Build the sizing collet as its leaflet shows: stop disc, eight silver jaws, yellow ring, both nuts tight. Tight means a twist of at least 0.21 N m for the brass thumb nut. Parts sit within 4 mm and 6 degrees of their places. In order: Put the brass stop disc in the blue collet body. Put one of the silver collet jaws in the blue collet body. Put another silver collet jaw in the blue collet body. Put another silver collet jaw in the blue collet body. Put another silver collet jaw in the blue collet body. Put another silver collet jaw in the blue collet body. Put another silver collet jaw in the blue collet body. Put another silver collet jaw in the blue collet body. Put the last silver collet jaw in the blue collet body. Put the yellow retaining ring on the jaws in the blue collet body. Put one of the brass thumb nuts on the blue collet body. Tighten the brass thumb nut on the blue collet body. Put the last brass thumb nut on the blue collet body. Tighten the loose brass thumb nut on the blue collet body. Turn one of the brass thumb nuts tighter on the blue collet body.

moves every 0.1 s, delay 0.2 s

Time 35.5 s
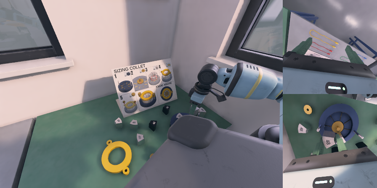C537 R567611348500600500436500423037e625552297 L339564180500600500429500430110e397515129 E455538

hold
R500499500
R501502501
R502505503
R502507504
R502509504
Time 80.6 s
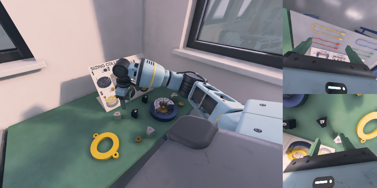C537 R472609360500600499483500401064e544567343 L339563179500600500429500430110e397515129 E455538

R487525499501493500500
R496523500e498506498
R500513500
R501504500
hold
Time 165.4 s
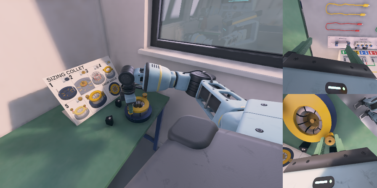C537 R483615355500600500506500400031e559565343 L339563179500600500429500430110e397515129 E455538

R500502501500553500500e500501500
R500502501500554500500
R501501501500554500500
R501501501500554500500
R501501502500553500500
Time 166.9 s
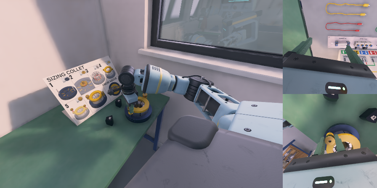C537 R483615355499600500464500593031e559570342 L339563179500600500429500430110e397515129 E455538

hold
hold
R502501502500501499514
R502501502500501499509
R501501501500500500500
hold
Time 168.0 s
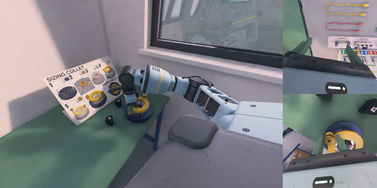C537 R483615356500600500461500592040e558571342 L339563179500600500429500430110e397515129 E455538

R500500500500445500500
R500501500500445500500
R500500500500445500500e500494501
R500500500500445500500
R500499500500445500500
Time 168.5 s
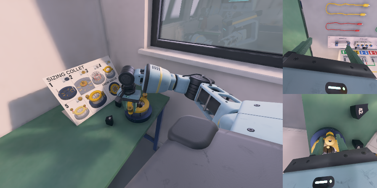C537 R483615355500600500401500514040e559568342 L339563179500600500429500430110e397515129 E455538

R500501499500445500500
R500500500500444500500
R500500500500445500500e499494502
R500500500500445500500
R500499500500445500500
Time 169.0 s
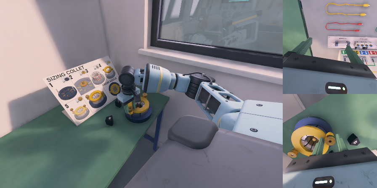C537 R483615355500600500445500416040e559566343 L339563179500600500429500430110e397515129 E455538

R500499500500445500500
R500500501500445500500
R500501500501445500500
R500500500501445500500e500495501
R500500499500445500500
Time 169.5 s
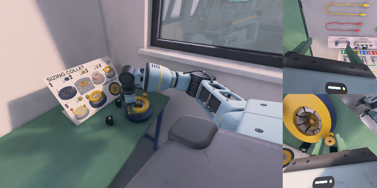C537 R483615355500600500543500410040e559565343 L339563179500600500429500430110e397515129 E455538

R500500500500445500500
R500500500500445500500
R500499500500444500500e500495501
R500499500500445500500
R500500500500445500500
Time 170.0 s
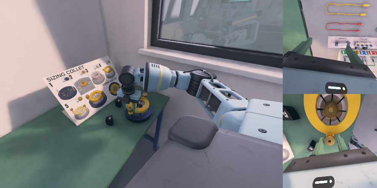C537 R483615355500600500600500491040e559563343 L339563179500600500429500430110e397515129 E455538

R500500500500444500500
R500500500500445500500
R500500500500446500500e501495500
R500500500500458500460
R499500500500479501500
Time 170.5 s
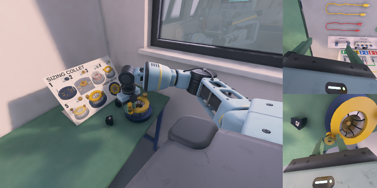C537 R483615355500600500567500574040e560562343 L339563179500600500429500430110e397515129 E455538

hold
hold
R500501500500512500500
R500501500500534500500
R500501500500550500500
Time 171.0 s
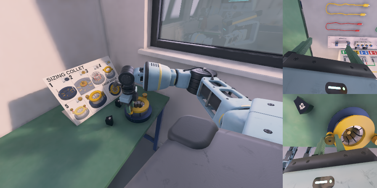C537 R483615355500600500536500593031e559561343 L339563179500600500429500430110e397515129 E455538

R500501500500555500500
R500501500500556500500e500501500
R500501500500556500500
R500501500500556500500
R500501500500556500500
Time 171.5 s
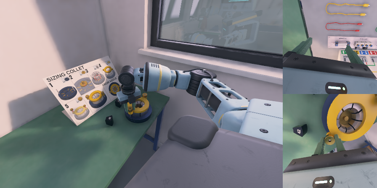C537 R483615355500600500596500527031e559563343 L339563179500600500429500430110e397515129 E455538

R500501500500555500500e500501500
R501501499500555500500
R501501499500556500500
R501501499500556500500
R501501499500555500500e501501500
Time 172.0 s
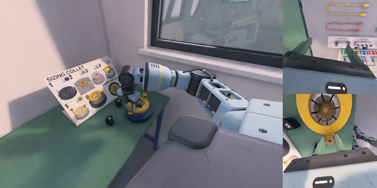C537 R483615355500600500573500431031e559564343 L339563179500600500429500430110e397515129 E455538

R501501499500556500500
R501501499500555500500
R501501499500555500500
R501501499500556500500
R501501499500555500500e501502499
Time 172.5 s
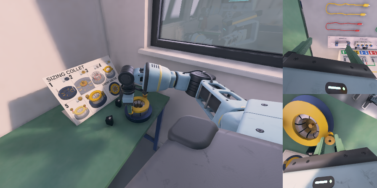C537 R483615355500600500478500402031e559565343 L339563179500600500429500430110e397515129 E455538

R501501499500556500500
R501501499500556500500
R501501499500556500500
R501501499500556500500e501502500
R501501499500555500500
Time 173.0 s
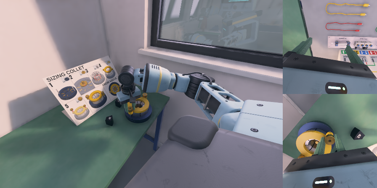C537 R483615355500600500409500459031e559567342 L339563179500600500429500430110e397515129 E455538

R501501499500555500500
R501501499500556500500
R501501499500556500500
R501500500500555500500e500502499
R501500500500556500500
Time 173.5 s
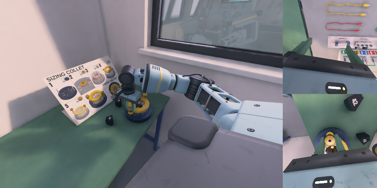C537 R483615355500600500425500566031e559570342 L339563179500600500429500430110e397515129 E455538

R501500500500544500500
R500500500500521500500
hold
hold
R500500500500500500515
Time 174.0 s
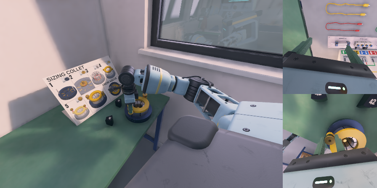C537 R483615355500600500485500599031e559571341 L339563179500600500429500430110e397515129 E455538

R501500500500500500509
hold
R500500500
R499500500500496500500
R499500500500477500500
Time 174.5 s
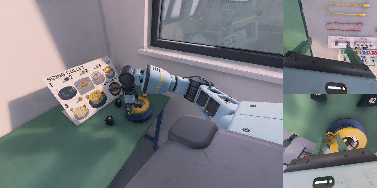C537 R484615355500600500485500599040e559571341 L339563179500600500429500430110e397515129 E455538

R500500500500457500500e501494502
R500499500500447500500
R500499499500445500500
R500499499500444500500
R501501500500444500500
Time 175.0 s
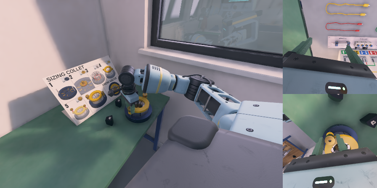C537 R483614355500600500430500571040e559569342 L339563179500600500429500430110e397515129 E455538

R500501501500445500500e501494501
R500501500500445500500
R500500500500444500500
R500501499500444500500
R500500500500445500500
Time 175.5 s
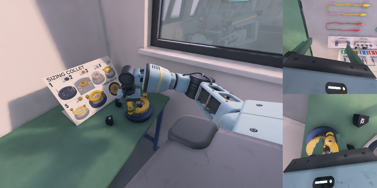C537 R483615355500600500403500476040e559567342 L339563179500600500429500430110e397515129 E455538

R500500500500445500500e500495501
R500500500500445500500
R500499500500445500500
R500500500500444500500
R499500500500445500500
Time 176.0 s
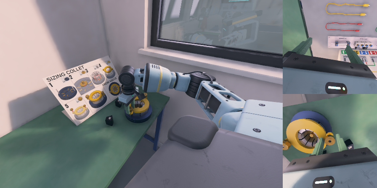C537 R483615355500600500471500404040e559565343 L339563179500600500429500430110e397515129 E455538

R500500500500445500500e500495501
R500500500501445500500
R501500500501445500500
R501501500500445500500
R500500500500445500500e501495501
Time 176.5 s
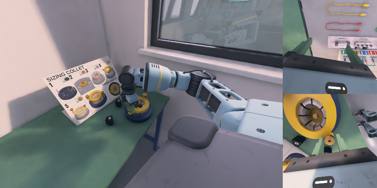C537 R483615355500600500567500426040e559564343 L339563179500600500429500430110e397515129 E455538

R500500501500445500500
R500500501500444500500
R500500500500444500500
R500500499500444500500
R500499499500445500500e502496500
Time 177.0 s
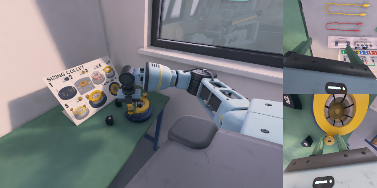C537 R484615355500600500598500518040e560562343 L339563179500600500429500430110e397515129 E455538

R500499500500446500500
R500499501500449500460
R500501500500467500500
hold
hold
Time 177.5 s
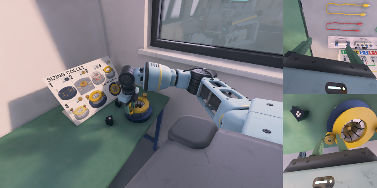C537 R484615355500600500541500591033e560562343 L339563179500600500429500430110e397515129 E455538

R500500500500504500500
R500500500500523500500
R500500500500543500500e501499500
R500500500500553500500
R500500501500555500500
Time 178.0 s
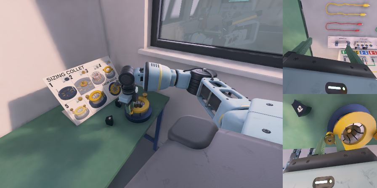C537 R483615355500600500557500582031e560562343 L339563179500600500429500430110e397515129 E455538

R500500501500555500500
R500500501500556500500
R500500501500556500500e500500500
R500499501500555500500
R501499501500555500500
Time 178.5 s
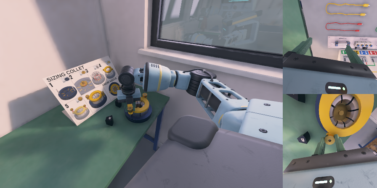C537 R483615355500600500600500495031e559563343 L339563179500600500429500430110e397515129 E455538

R501499501500556500500
R501500501500555500500
R501500501500555500500e500500500
R501500501500556500500
R502499501500556500500
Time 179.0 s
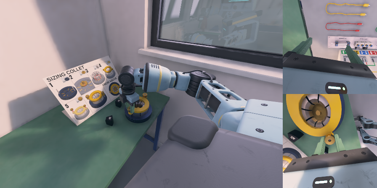C537 R483615355500600500548500412031e559565343 L339563179500600500429500430110e397515129 E455538

R502500500500556500500
R502500500500555500500
R502499500500555500500e500501500
R502499499500555499500
R501499499499555500500
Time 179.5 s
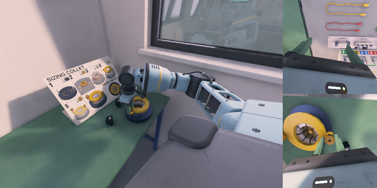C537 R483615355500600500449500414031e559566343 L339563179500600500429500430110e397515129 E455538

R501499499499555500500
R501499499500555500500e500501500
R501499499500555500500
R501499498499555500500
R501499498499555500500
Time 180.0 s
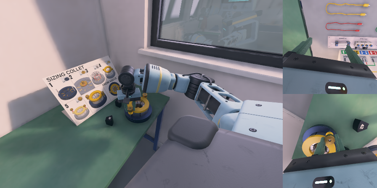C537 R483615355500600500400500500031e559567342 L339563179500600500429500430110e397515129 E455538

R501499498499555500500
R500499498500555500500e500502499
R500499499500555500500
R500499499500551500500
R500499499500532500500
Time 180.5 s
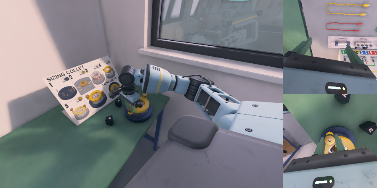C537 R483615355500600500448500585031e559570342 L339563179500600500429500430110e397515129 E455538

R500499499500512500500
R499499499500502500500
hold
R499499500500500500514
R500499500500500500509
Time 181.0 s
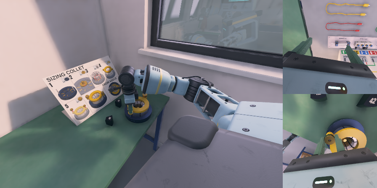C537 R483615355500600500485500599031e558571341 L339563179500600500429500430110e397515129 E455538

hold
R500500500
R500500500500496500500
R500500500500477500500
R500500500500456500500e502494502
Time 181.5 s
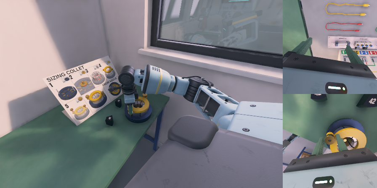C537 R483615355500600500483500598040e558571341 L339563179500600500429500430110e397515129 E455538

R500500500500447500500
R500500499500445500500
R500500499500444500500
R500500500500444500500
R500500501500445500500e501494501
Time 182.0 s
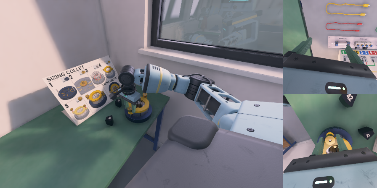C537 R483615355500600500411500545040e559569342 L339563179500600500429500430110e397515129 E455538

R500501501500445500500
R501500501500445500500
R501500500500444499500
R500500500500445500500
R500501500500445500500e500495501
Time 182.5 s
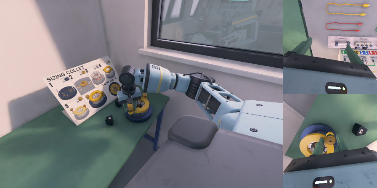C537 R483615355500600500415500447040e559567342 L339563179500600500429500430110e397515129 E455538

R500500500500445500500
R499499500500445500500
R500500499500445500500
R500500500500445500500
R500500500500445500500e500494501
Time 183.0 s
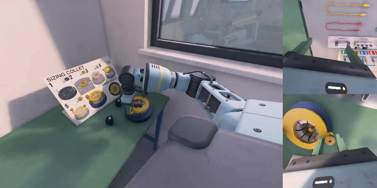C537 R483615355500600500502500400040e559565343 L339563179500600500429500430110e397515129 E455538

R500500500500445500500
R500499500501445500500
R500500500500445500500
R500500500500444500500
R500500500500445500500
